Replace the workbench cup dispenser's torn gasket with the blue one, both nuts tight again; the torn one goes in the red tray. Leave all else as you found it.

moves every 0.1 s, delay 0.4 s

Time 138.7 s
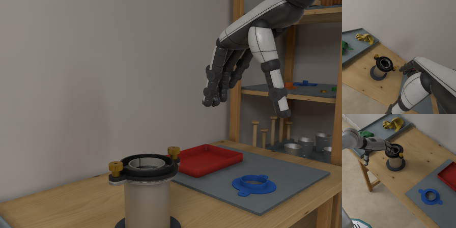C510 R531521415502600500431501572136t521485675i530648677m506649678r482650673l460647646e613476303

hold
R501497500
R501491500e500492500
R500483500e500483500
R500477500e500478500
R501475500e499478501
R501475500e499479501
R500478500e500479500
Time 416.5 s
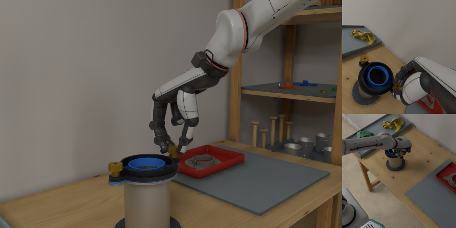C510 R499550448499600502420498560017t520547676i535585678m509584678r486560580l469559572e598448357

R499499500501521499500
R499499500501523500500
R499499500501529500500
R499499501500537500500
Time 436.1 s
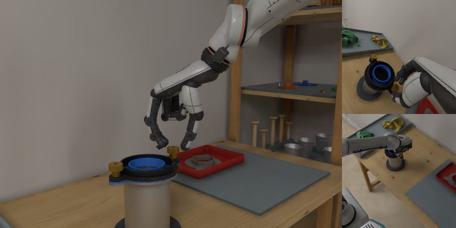C510 R497548447498600503404498527035t521539676i533594678m509594678r486557594l470555584e596449359

R500503501498455500500
R501505501498451500500
R501505500498450499500
R500505499498454499500t500504500i500497501m500495500
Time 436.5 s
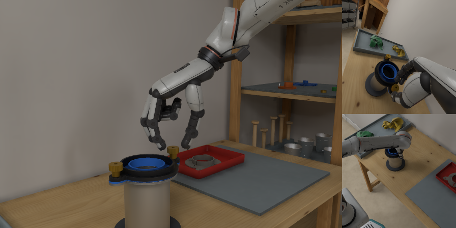C510 R496548445497600502403498477035t521539676i533594678m509594678r486557594l470555584e590451370

R500503499498463498500
R500501499498474498500t500504500i500496500m500495500
R500500499498488498500t500504500i500494500m500495500
R501501499498497498500i500494500m500495500
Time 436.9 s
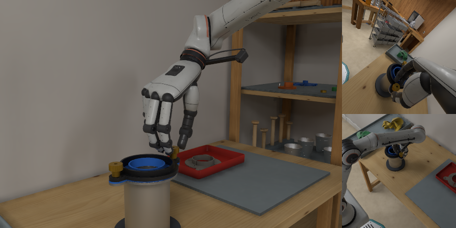C510 R496549441496600501442498418034t521539676i533594678m509594678r486557594l470555584e577460389

Rt500498500i500494500m500494500
Rt500498500i500494500m500500499
Rt500505499i500498499m500498499
Rt501516496i499495497m500495497r500500497l500501498
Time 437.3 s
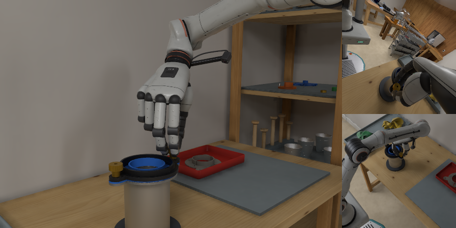C510 R496550440497600499471498404023t522544677i533588678m509587678r486557594l470555584e569468397

R501499500500504500500t502521495i499493497m499492497r500500496l501500496
R501498500500515500500t501518495m499492497r500500496l501501496
R501498499500527500500t501518495i498491498m499491497r500500496l501501496
R501498499501539501500t502520494i498490497m500490496r500500496l501501496
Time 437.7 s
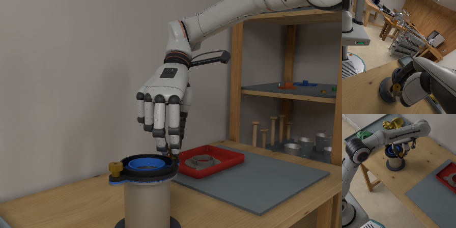C510 R496550440498600498471497404021t521543677i534585678m509585678r486557594l470555584e568468397

R501498499501547501500t503523492i497488496m500489495r500501496l500501497
R501498499501550502500t503524492r500501496l500501497
R501498499501550502500r500501496l500501497
R501497499502545502500i498489496m500490496r499501496l500501497
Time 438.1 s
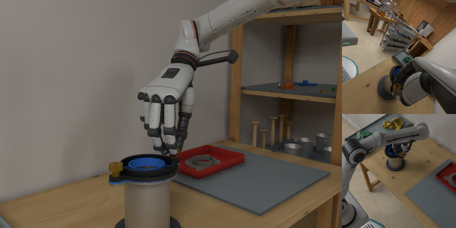C510 R496551441499600498445498416018t521545676i534585678m508584678r486557588l470557579e572465394

R501497499502541501500
R501497499502536501500t502522493r500502498l500501498
R501498499502532501500
R501498499502527501500r500502498l500501499
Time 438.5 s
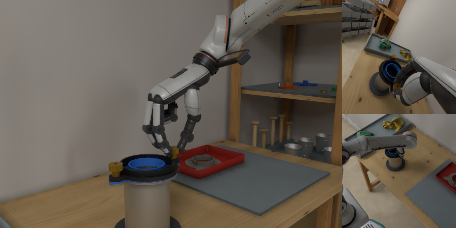C510 R496551445498600499403498474013t522548675i533582678m509582676r486558583l470558575e585454378

R501499499502524500500
R500499500502521500500
R500499500501519500500
R501499500501518500500
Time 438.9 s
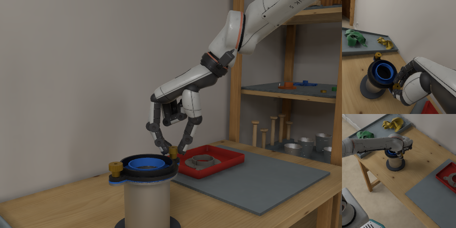C510 R497551447498600500403498525015t522547676i534583678m509583677r486560580l470559573e593449364

R501499500501516500500
R501499500501516500500
R500499500501516499500
R500499500501517499500
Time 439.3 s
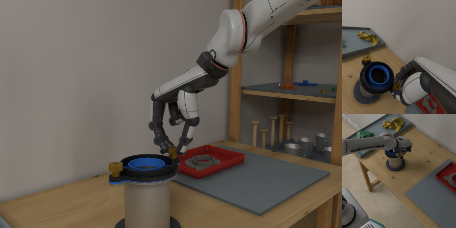C510 R498551448498600501416498554017t522546676i534584678m509584677r486561579l469560572e597449358

R500499500500518500500
R500499500500520500500
R500499500500523499500
R500499500501527499500
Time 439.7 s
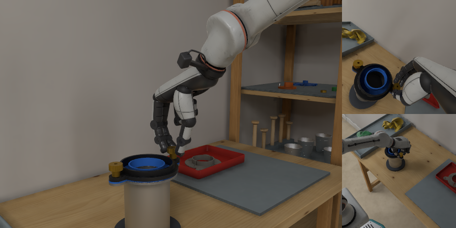C510 R499550448499600502432498573017t522546676i534584678m509584678r486561579l469560572e598448356

R500499501501534499500
R500499501500541500500
R500499501500544499500
R500499501500546499500
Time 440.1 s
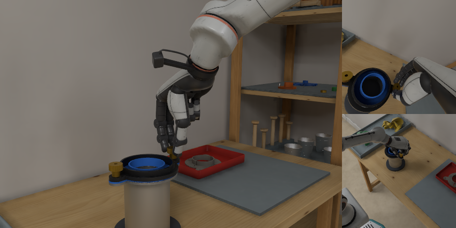C510 R501550448500600502458498591017t521546676i534584678m509584678r486561579l469560572e597449356

R500499501500548499500
R501499501499549499500t504524492m499490496
R501499501498550498500
R501499501498550499500
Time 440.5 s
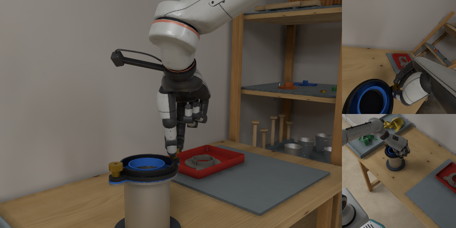C510 R503550447501600503517497598013t521547676i533581677m509582677r486561579l469560572e586450361

R501500501499546499500
R502500501499537499500
R502500501498525500500t503514496i499494498m500494497
R502499501498512500500t500502500i500499500m500499500
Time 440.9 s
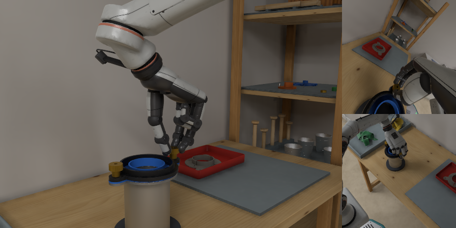C510 R505550444502600501579497561014t520547676i533582677m509582678r486561579l469560572e565458371

R502498501499498500500t500500499i499500500m500500499
R501496500499484500500t501500500i500501500m500500499
R501494499499471501500t501500499i500502499m500501499
R501494499499459501500t501500500i500503500m500501500
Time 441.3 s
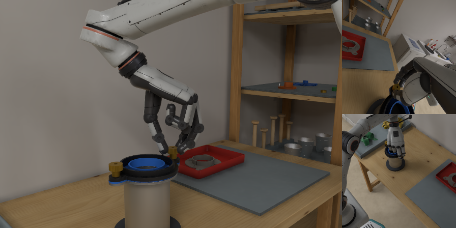C510 R504550441503600500598497517017t520545677i534583678m509584678r486561579l469560572e553469381

R502495498500452500500t501495499i500508500m500509500r500499502l500499502
R502497498500450500500t501494500i500508501m500509500r500497509l501497507
R502498498500451501500t501496500m500506500r500498506l500498505
R503499498500452501500t501500500r500496506l500498507
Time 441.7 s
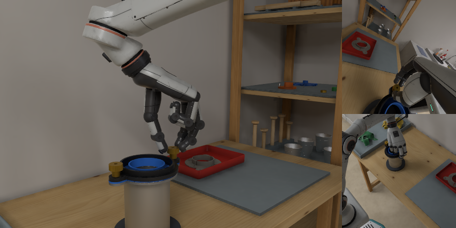C510 R505549443503600500589497546022t520542677i534585677m509586678r486561579l469560572e557465377

R503498498500453502500t500502500i500501500r500497505l500498506
R503498498500456502500l501498504
R503498498500460502500r500500503l501500502
R502499499500463502500r500501502l501500501
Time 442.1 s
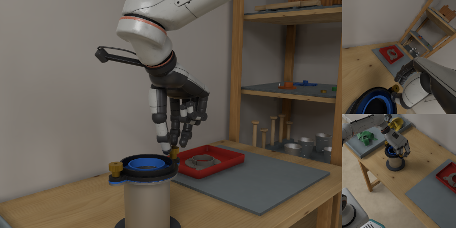C510 R504548447503600501534498594036t521537676i534593678m509594678r486559586l469557578e575454366

R502499500500469502500r500501502
R502499500500474502500r500501502l500500501
R502498500500478502500
R502498501500480501500
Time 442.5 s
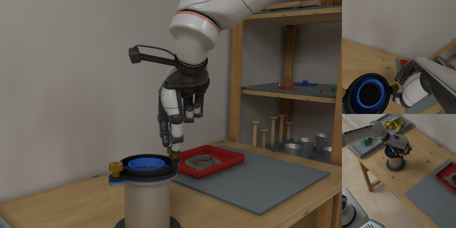C510 R501548448502600502471499596034t521539676i534594678m509594678r486556591l470555584e593449358

R502498501500482501500
R501499501500483501500
R501499501499484501500
R501499501499483501500
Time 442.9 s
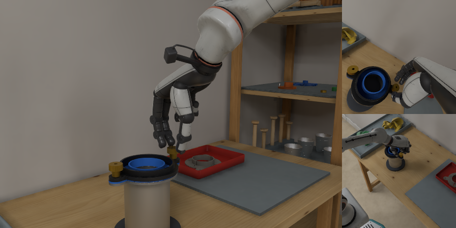C510 R499548448500600503437498578034t521539676i534594678m509594678r486557593l470555585e599448355

R501499500499482501500
R501500500499481501500
R501500500499480501500
R501499500499478501500
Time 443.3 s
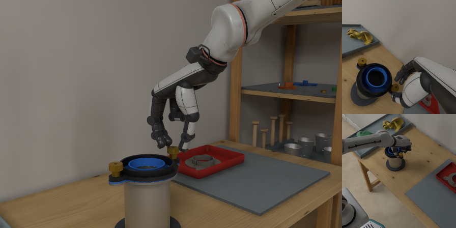C510 R498548448500600503419498559034t521539676i534594678m509594678r486557593l470555585e599448356

R500499500499474501500
R499499501499470501500
R500499501498466501500
R500500501498462500500
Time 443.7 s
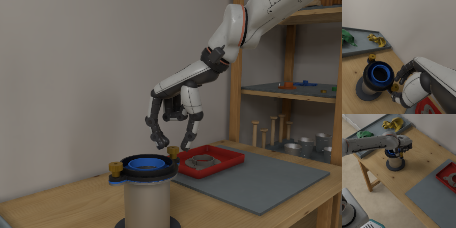C510 R497548447499600503406498533034t521539676i534594678m509594678r486557593l470555585e597449359

R500501501498457500500
R500503500498453500500
R500504500498450500500
R500505500498450499500i500498500m500499500
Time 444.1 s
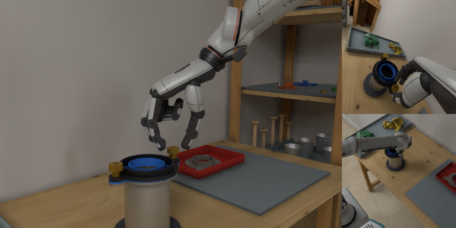C510 R496548445498600503401498486034t521539676i534594678m509594678r486557593l470555585e591450368

R500504500497457499500t500504500i500494500m500495500
R500502499497467498500
R500500499498480498500t500504500i500494500m500495500
R499500498498492499500t500504500i500494500m500495500
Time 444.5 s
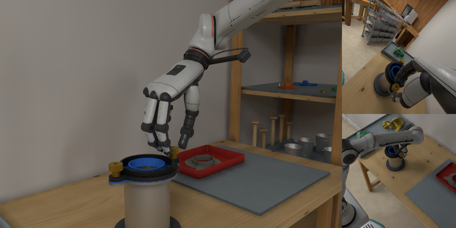C510 R496549442496600501434499425034t521539676i534594678m509594678r486557593l470555585e580458386

Rt500504500i500494500m500495500
Rt500499500i500500499m500495500
Rt501506499i499496499m500498499l500500499
R501500500t501515496i498491497m500494497r500501496l501501497
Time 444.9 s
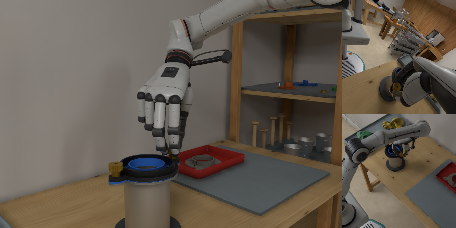C510 R497550440497600499471498404024t521543676i534587679m509588678r486557593l470555585e569468397

Rt502522494i498488497m500492496r500500496l501501496
Rt502517495i499491497m500493497r500500496l501501496
R501499499500504500500t501515496m499494497r500500496l501501496
R501499499500514500500t501513496i498492497r500500496
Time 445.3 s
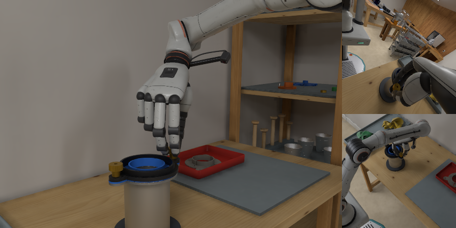C510 R496550440498600497471497404020t521544677i534585678m509585678r486557593l469555584e568469398

R501499499501526500500t501512497i498493498m500495498r500501496l500501497
R501499499501538500500m500495498r500501496l500501497
R502499499501546501500t502513496r499501496l500501497
R502499499501550502500r499501496l500501497
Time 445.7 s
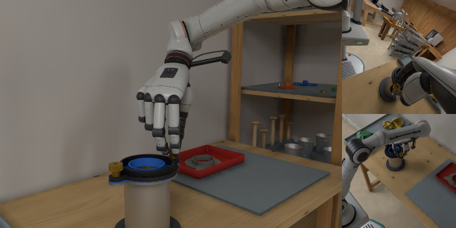C510 R496550440498600497466497406018t521545676i534584678m509585677r486557587l470557579e569468397

R502499499501550502500
R501499499502546502500r500502498l500501498
R501499498502541501500
R501498498502536501500
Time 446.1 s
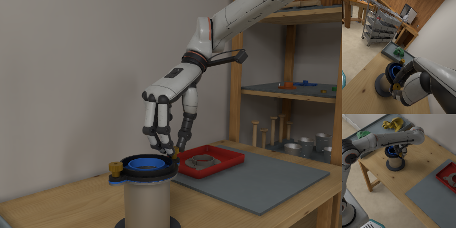C510 R495551443499600499420498440018t521545676i534584678m509585677r486558582l470559575e578459388

R501499499502531501500t502512497m500496498r499502499
R501499499502527500500
R501499499502524500500
R501499499502521500500
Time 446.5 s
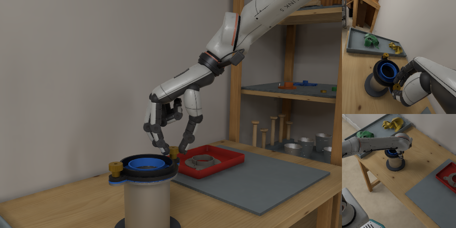C510 R496551446498600499400498502018t521545676i534584678m509585677r486560580l469560573e590451370

R501499499502519500500
R500499499501518500500
R501499500501517500500
R501499500501516499500
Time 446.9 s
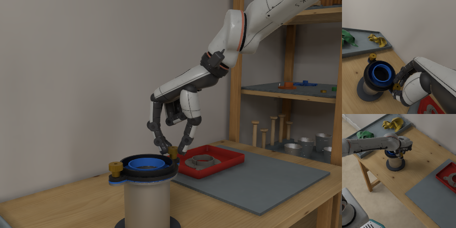C510 R497551447498600501408498540019t521545676i534584678m509585677r485561579l469560572e596449360

R500499499501516499500
R500499500500517499500
R501499500500517500500
R501500500501519500500
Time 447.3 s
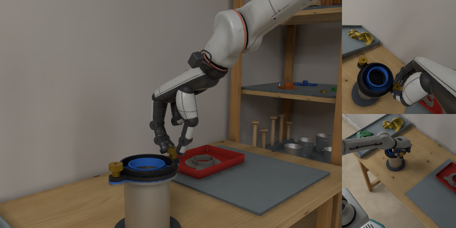C510 R498550448498600502423497563019t521545676i534584678m509585677r485561579l469560572e598448356

R500500499501522499500
R500500500500526499500
R500500500500533499500
R500499500500539499500
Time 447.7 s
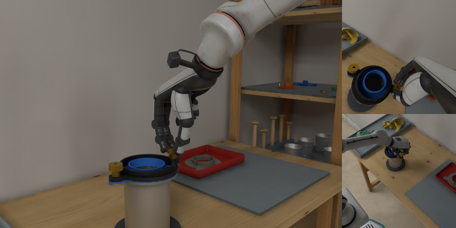C510 R500550448499600502441498581019t521545676i534584678m509585677r485561579l469560572e598448356

R500499501500544499500
R500499501500546499500
R500500501500548498500t503512497m500495499
R500500500499549498500
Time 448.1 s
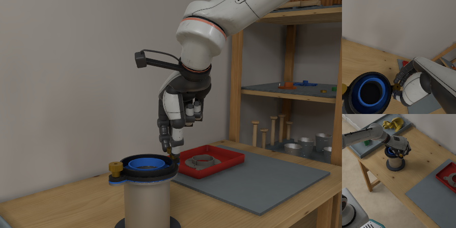C510 R502550448500600502481498598019t521545676i534584678m509585677r485561579l469560572e594449358

R500500500499549499500
R500500501499549499500
R500500501498546499500
R500501501498539500500
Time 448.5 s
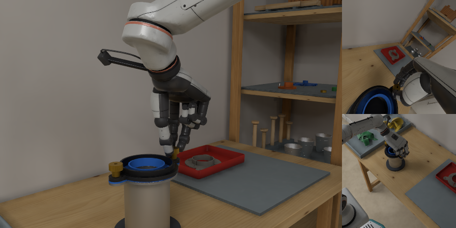C510 R504550446501600503548497588015t521546676i533581678m509583677r485562579l469560572e577453365

R501500500498529500500t503509498i499496499m500496498
R501500500498515500500t501503499i500498499m500498499
R501499500498502500500t500499500i500499500m500500499
R501496499499488500500i500500499m500501500
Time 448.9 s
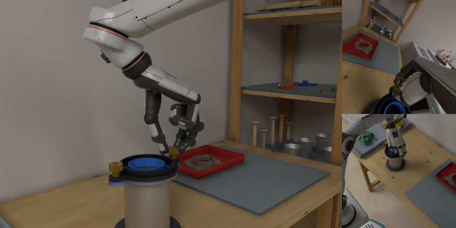C510 R504550442503600501593497536018t520545676i534583678m509585678r485562579l469560572e558464376

R501494499499475501500t500499500i499501500m500501500
R502493498499462501500t500498500i499502500m500502500
R502494499500453500500t500494500i500508500m500507500r500499502l500499502
R502496498500451500500i500509500r501497505l501497504
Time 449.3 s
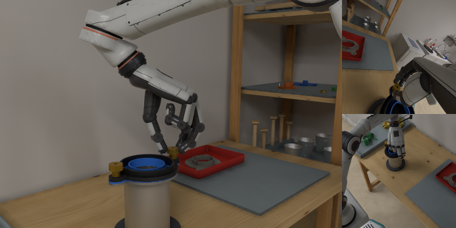C510 R504550442504600500598497520021t520543677i534584679m509586678r485562579l469560572e552469381

R502498498500451501500t501498500r501497509l501497508
R502499498500451501500r500499506l500499504
R502499498500452501500r500500503l500499502
R502499498500455502500r500500503l500500502
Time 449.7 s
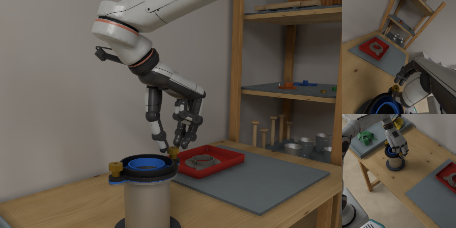C510 R505548445504600501570497571031t520539677i533590678m509592678r485561581l469559574e563460372

R503498499500458502500
R503498499500461502500r500500503l501500502
R502499499500467502500r500500503l501500502
R502499500500473502500l501500502
